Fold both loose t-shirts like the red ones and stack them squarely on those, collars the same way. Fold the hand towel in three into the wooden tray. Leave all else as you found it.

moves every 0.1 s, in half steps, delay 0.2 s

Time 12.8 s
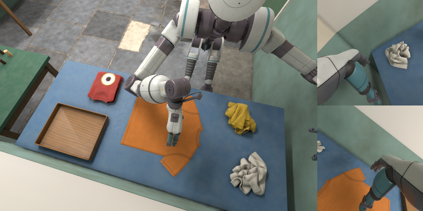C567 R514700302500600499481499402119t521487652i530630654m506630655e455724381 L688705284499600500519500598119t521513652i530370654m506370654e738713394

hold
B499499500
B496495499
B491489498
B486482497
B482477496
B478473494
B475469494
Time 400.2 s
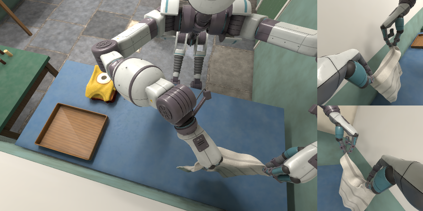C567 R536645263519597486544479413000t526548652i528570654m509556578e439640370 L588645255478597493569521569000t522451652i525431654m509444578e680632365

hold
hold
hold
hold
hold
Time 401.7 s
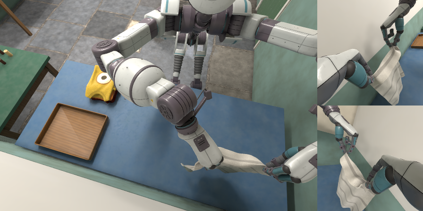C567 R536645263519597486544479413000t526548652i528570654m509556578e439640370 L588645255478597493569521569000t522451652i525431654m509444578e680632365

hold
hold
hold
hold
hold
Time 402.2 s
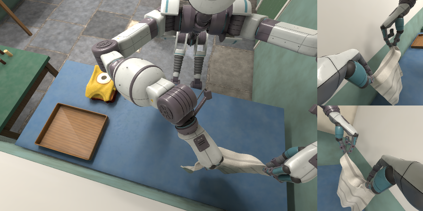C567 R536645263519597486544479413000t526548652i528570654m509556578e439640370 L588645255478597493569521569000t522451652i525431654m509444578e680632365

hold
hold
hold
hold
hold
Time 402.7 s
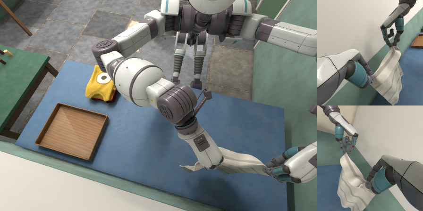C567 R536645263519597486544479413000t526548652i528570654m509556578e439640370 L588645255478597493569521569000t523451652i525431654m509444578e680632365

hold
hold
hold
hold
hold
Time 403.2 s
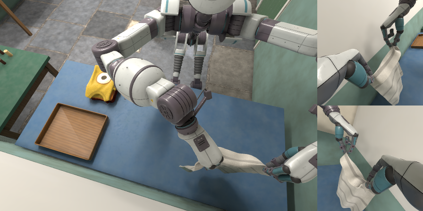C567 R536645263519597486544479413000t526548652i528570654m509556578e439640370 L588645255478597493569521569000t523451652i525431654m509444578e680632365

hold
hold
hold
hold
hold
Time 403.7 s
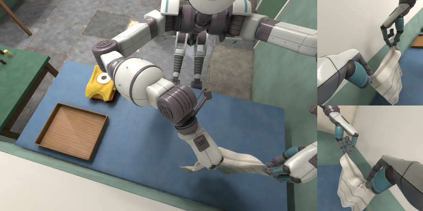C567 R536645263519597486544479413000t526548652i528570654m509556578e439640370 L588645255478597493569521569000t523451652i525431654m509444578e680632365

hold
hold
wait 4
R488508492 L488506492
R477514483 L479514481
R467520475 L469522473
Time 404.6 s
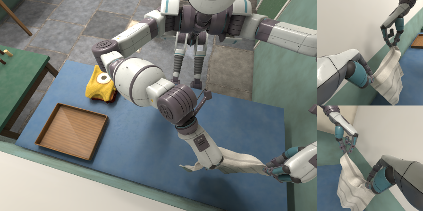C567 R536645263519597486544479413000t526548652i528570654m509556578e439640370 L588645255478597493569521569000t523451652i525431654m509444578e680632364

R463522473 L465522471
R463522473 L465520471
R463520473 L465520473e467500477
R465520475 L469524475
R467524479 L469526479
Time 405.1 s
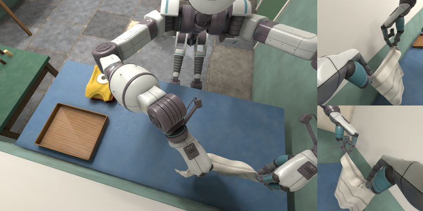C567 R527650257519597486544479413000t526548652i528570654m509556578e438645370 L580650248478597493569521569000t523451652i525431654m509444578e672633358

R470530485 L475530483
R476532491e486510508 L478534491
R480540497e482516509 L484544499
R484546503e480524509 L488552504
R486552504e480526509 L494550504
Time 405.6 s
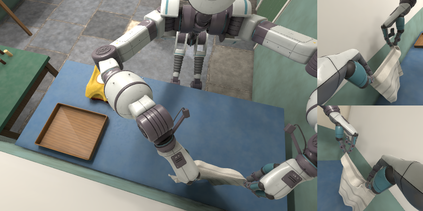C567 R520657252519597486544479413000t526548652i528570654m509556578e435649371 L573657244478597493569521569000t523451652i525431654m509444578e668636355

R492554504 L496550504
R502546510 L508542510
R515534519 L517534521e533510519
R529528531 L533526535e545510526
R539524543 L541522545e553508534
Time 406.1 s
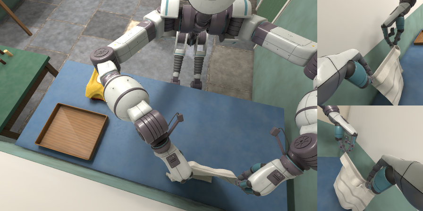C567 R518669254519597486543478413000t526548652i528570654m509556578e431655373 L573670245478597493569521569000t523451652i525431654m509444578e672640356

R540524549 L542524547e557514538
R538524549 L538526547e553510538
R533528545 L531528545e547510536
R529530543 L527526545
R525530543 L525530545
